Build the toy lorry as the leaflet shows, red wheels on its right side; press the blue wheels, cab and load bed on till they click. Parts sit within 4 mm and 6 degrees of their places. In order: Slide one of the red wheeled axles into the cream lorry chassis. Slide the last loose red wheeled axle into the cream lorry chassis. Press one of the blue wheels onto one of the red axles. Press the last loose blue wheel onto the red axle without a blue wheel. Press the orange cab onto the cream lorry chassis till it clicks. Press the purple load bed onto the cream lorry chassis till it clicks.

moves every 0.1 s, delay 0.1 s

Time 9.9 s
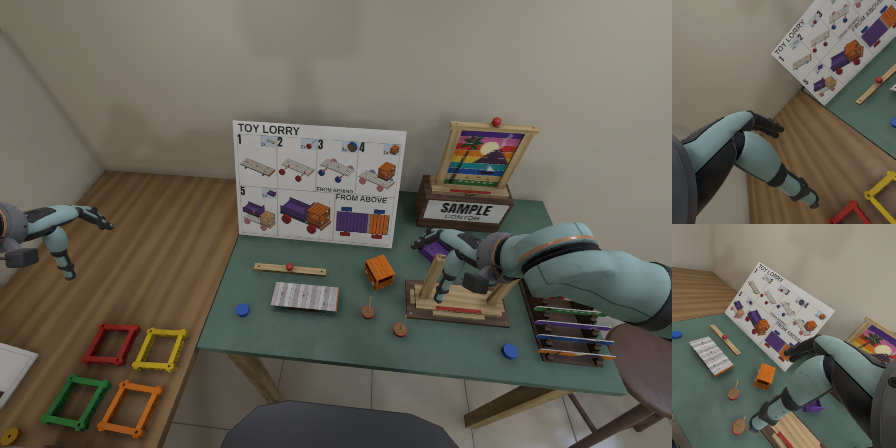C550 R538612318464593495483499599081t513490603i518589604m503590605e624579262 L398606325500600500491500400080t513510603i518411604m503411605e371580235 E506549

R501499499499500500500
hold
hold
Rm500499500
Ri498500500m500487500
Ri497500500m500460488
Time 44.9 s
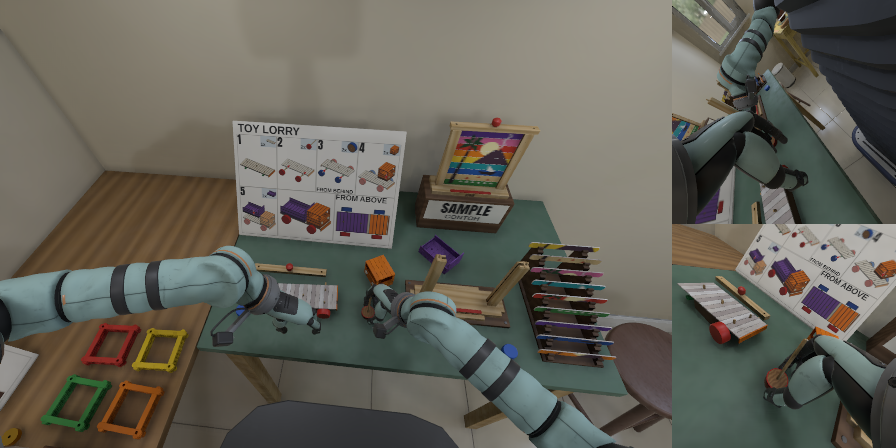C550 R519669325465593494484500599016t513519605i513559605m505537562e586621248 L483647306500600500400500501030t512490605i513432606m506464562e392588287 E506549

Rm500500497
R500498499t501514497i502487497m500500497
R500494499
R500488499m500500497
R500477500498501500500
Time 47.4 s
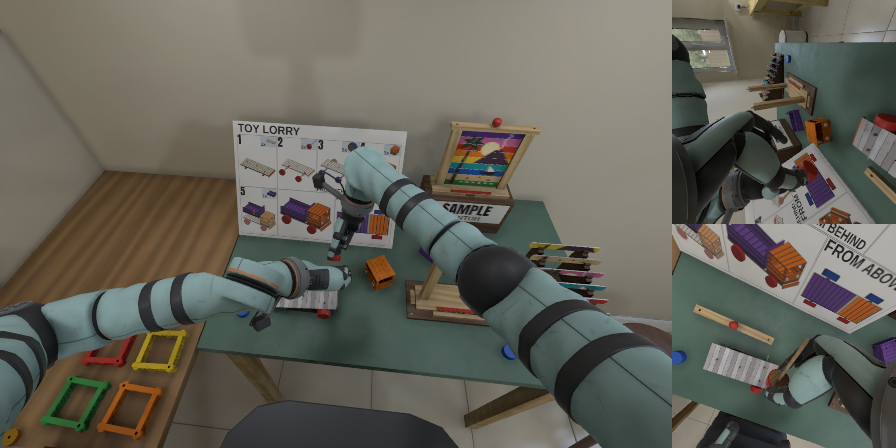C550 R499640343458559431526580554014t513521604i512558605m505538552e551588297 L498632329507571570401500510030t512490605i513432606m506464562e401600284 E506549

R500495489500500500500t501510497i502489497
R501496494499500500500t500509498i501491498
Rt500506499i500494499m500500501
hold
Rm500500502
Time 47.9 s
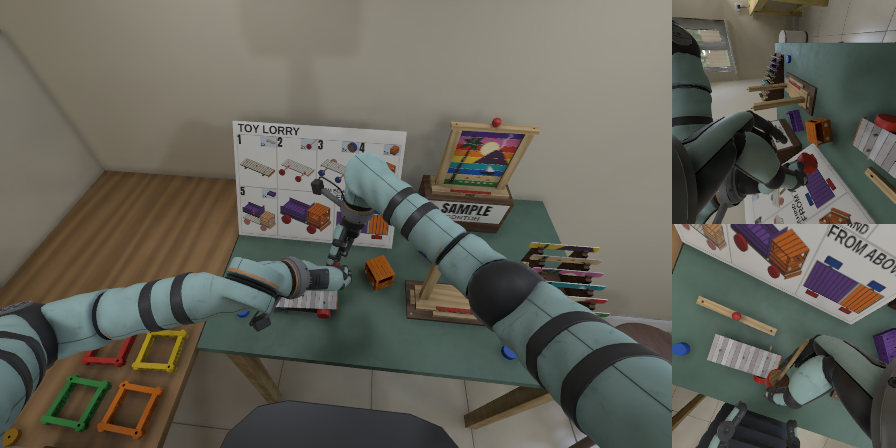C550 R499639339458559431526580553015t513520604i513558605m505538552e555591295 L497632330507571570401500510030t512490605i513432606m506464562e401600285 E506549

hold
R501498498
hold
hold
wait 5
L501503504499500501500t501497500i500502500
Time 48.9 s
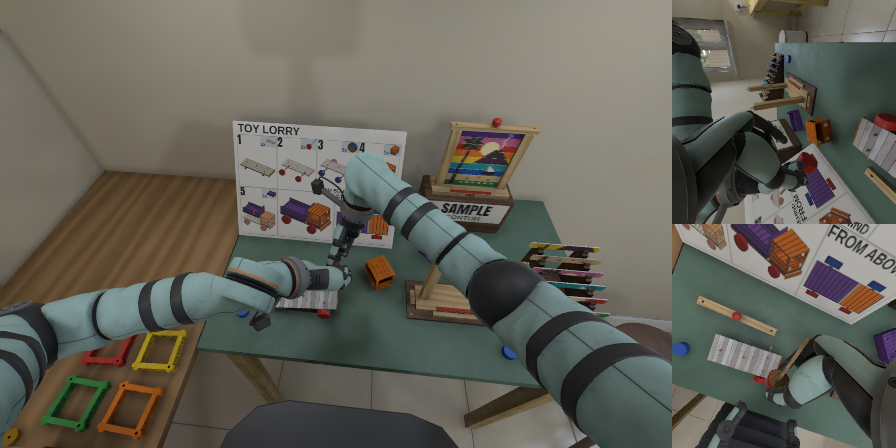C550 R499639339458559431526580553015t513520604i512558605m505538554e555591295 L498632330507571570401500510030t512490605i513432606m506464562e401600284 E506549

L502508509498500501500t501493499i500507499m500500499
L502511512498500501500t501498500i500502500m499500500
R501498499 L502512512498500501500t500501500i500498500
L502509509m500500501
L502505505
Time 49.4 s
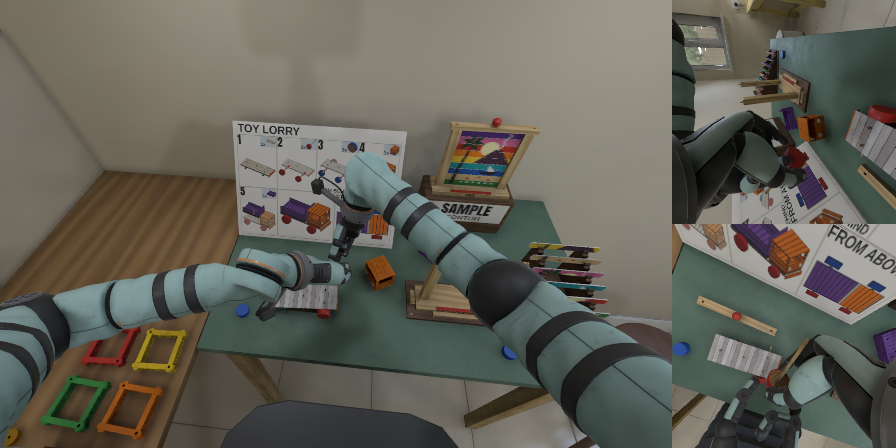C550 R499639339458559431526580553015t513520604i512558605m505538554e555591295 L498638335506573568401499510026t513487605i513434605m505464562e403599287 E506549

L501502502
hold
hold
Lt500497500i500503500
Lt500494500i500505500
hold
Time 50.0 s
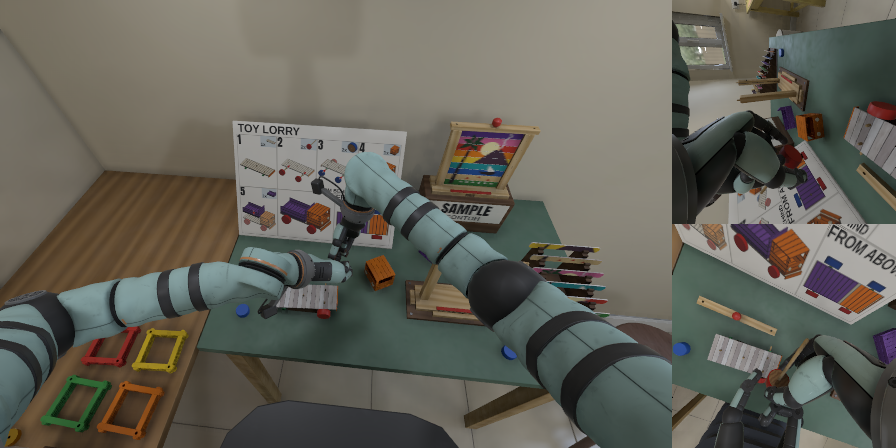C550 R499638339458559431526580553015t513521604i512558605m505538554e555591295 L498639336506573568401499510026t513487605i513434605m505464562e404599288 E506549

Lt500495500i500505500
Lt500495500i500505500
Lt500496500i500505500
Lt500495500i500505500
Lt500499500i500501500
Lt500494498i500506498m500500499
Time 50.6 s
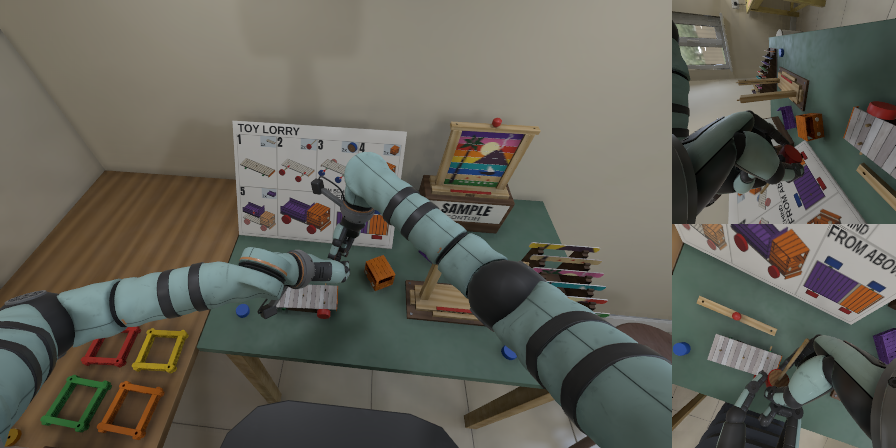C550 R499638339458559431526580553015t513521604i512558605m505538554e555591295 L498639336506573568401499510015t513480605i513441606m505464562e404599288 E506549

Lt500489497i501511497m500500497
Lt501486496i502514496
Lt501489497i502511497m500500497
Lt500493499i500507499m500500497
Lt500495499i500506499
Lm500500497
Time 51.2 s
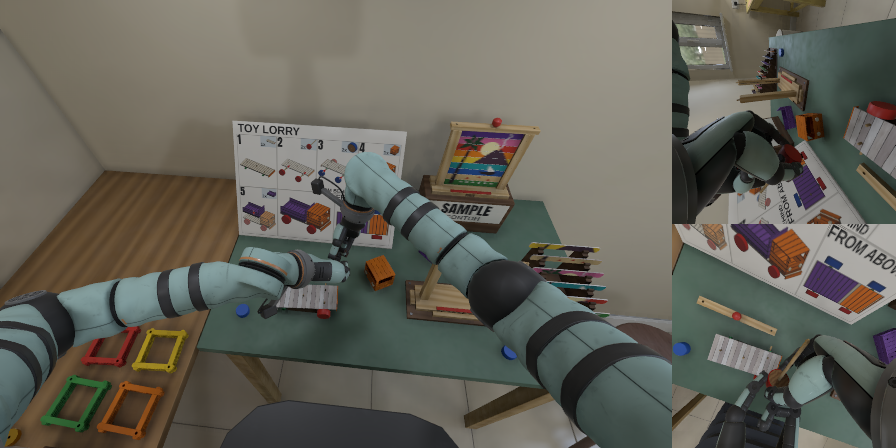C550 R499638339458559431526580553015t513520604i512558605m505538554e555591295 L498639337506573568401499510014t513479604i513441605m505463558e404599288 E506549

Rt500504499i501495499
Rt500501500i500498500
Rt500499500i500501500
Rt500499500i500501500
Rt500498500i500502500
Rt500498500i500503500
Rt500495500i500506500m500500501
Rt500492500i500508500m500499504
